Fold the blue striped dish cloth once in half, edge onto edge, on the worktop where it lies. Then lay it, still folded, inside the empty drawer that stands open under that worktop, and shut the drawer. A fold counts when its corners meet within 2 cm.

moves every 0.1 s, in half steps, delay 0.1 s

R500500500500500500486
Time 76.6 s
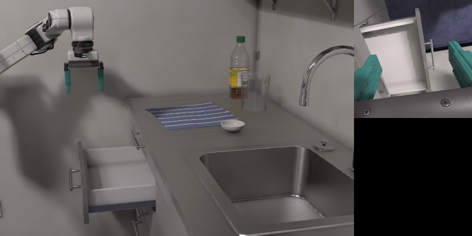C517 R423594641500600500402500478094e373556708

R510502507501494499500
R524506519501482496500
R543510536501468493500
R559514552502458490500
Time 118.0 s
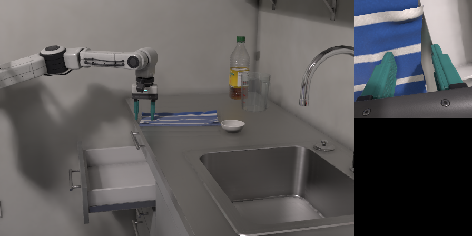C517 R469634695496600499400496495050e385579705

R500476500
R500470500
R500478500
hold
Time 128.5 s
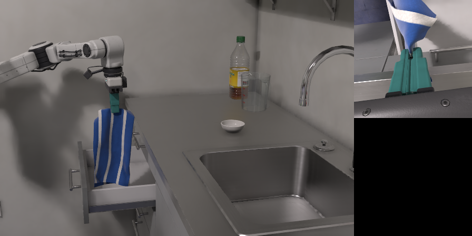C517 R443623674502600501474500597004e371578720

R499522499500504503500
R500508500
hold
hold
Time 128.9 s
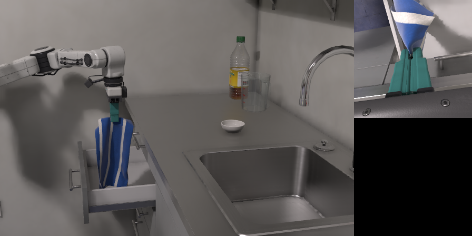C517 R443629673500600500478500598004e371581720

hold
hold
hold
hold
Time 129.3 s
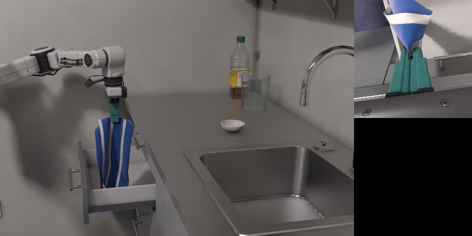C517 R443629673500600500478500597004e371581720

hold
hold
hold
hold
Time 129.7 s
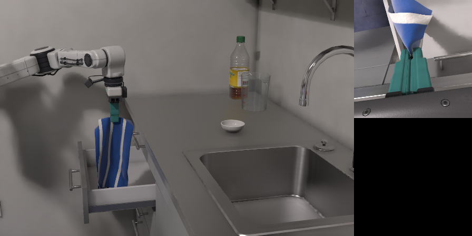C517 R443629673500600500478500597004e371581720

hold
hold
hold
hold
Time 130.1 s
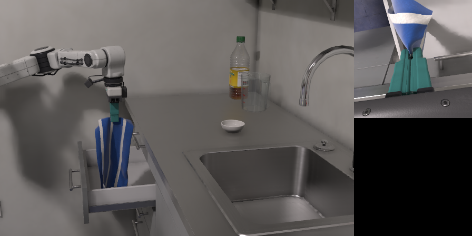C517 R443629673500600500478500597004e371581720

hold
hold
hold
hold
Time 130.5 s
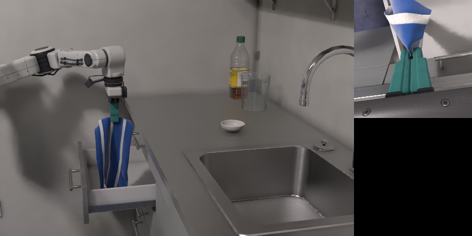C517 R443629673500600500478500597004e371581720

hold
hold
hold
hold
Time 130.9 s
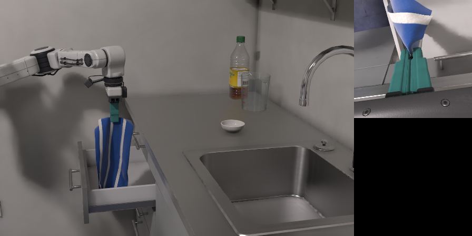C517 R443629673500600500478500597004e371581720

hold
hold
hold
hold
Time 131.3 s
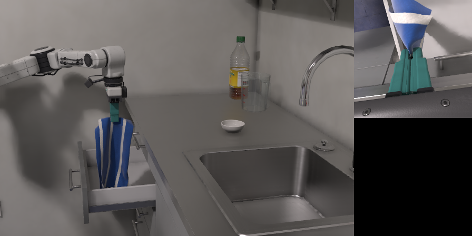C517 R443629673500600500478500597004e371581720

hold
hold
hold
hold
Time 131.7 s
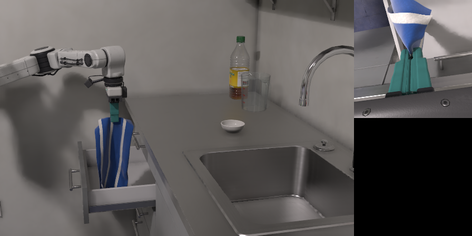C517 R443629673500600500478500597004e371581720

hold
hold
hold
hold
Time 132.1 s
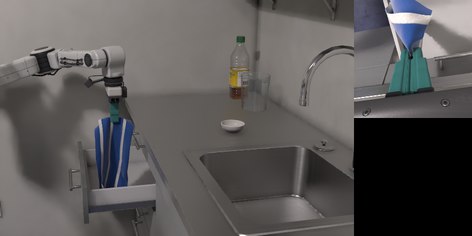C517 R443629673500600500478500597004e371581720

hold
hold
hold
hold
hold
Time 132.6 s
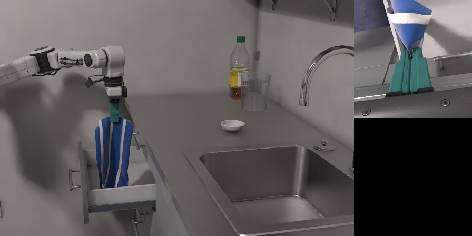C517 R443629673500600500478500597004e371581720

hold
hold
hold
R499518496
R500538494
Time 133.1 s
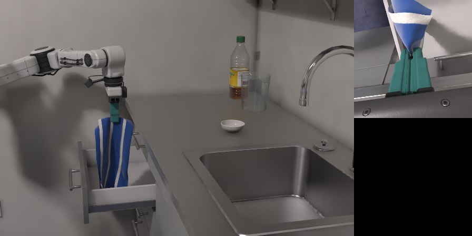C517 R443629673500600500478500597004e371581720

R500560500
R498570513
R491564539
R485548562
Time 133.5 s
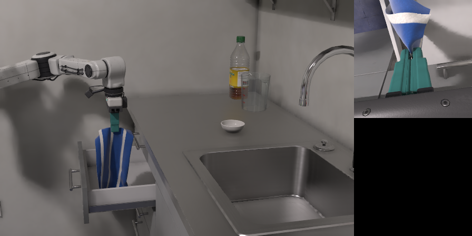C517 R442640674500600500478500597004e371588721

R484534575
R482528579
R482526582e453524532
R482530579
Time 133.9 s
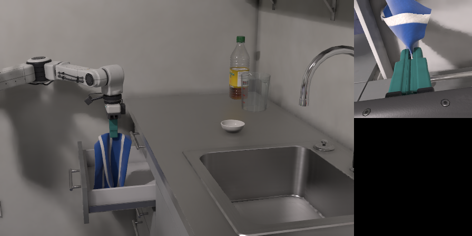C517 R439649689500600500478500598004e363593728

R482538576
R482544573
R484550569
R485552565
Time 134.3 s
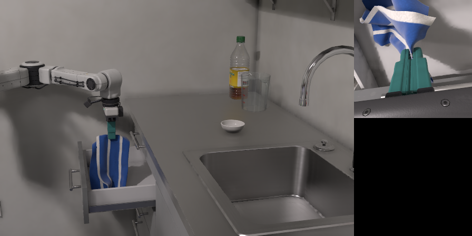C517 R435657705500600500478500598004e354598733

R484556563
R484558563
R485560559
R487560552
